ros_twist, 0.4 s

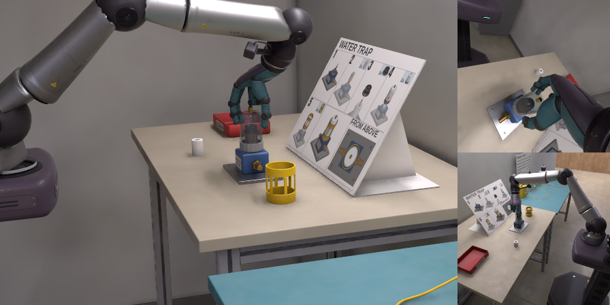R 583 0 122, 0 0 -100, -50 86 0, 61, tips 15 8 124, 24 84 125, 6 84 125, -10 40 65, -21 39 59. Base. Camera 137 -1566 494, 23 94 -26, 97 -25 -3

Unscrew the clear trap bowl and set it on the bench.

twist: {linear: {x: -0.001, y: 0.000, z: 0.001}, angular: {x: 0.00, y: 0.00, z: -0.41}}
gripper: {position: 0.061}
thumb: {thumb_x: 0.000, thumb_y: 0.000, thumb_z: 0.000}
index: {index_x: 0.000, index_y: 0.000, index_z: 0.000}
middle: {middle_x: 0.000, middle_y: 0.000, middle_z: 0.000}
ring: {ring_x: 0.000, ring_y: 0.000, ring_z: 0.000}
little: {little_x: 0.000, little_y: 0.000, little_z: 0.000}
cmd_vel: {linear: {x: 0.000, y: 0.000}, angular: {z: 0.000}}
